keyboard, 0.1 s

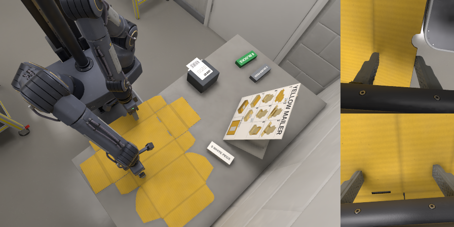R -153 949 156, 0 100 0, 60 0 -80, 110. L -179 932 394, 12 98 -16, -59 20 78, 56. Base. Camera 964, 0 92 39, 100 0 0

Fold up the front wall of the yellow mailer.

L> d2 r7 s2 x1
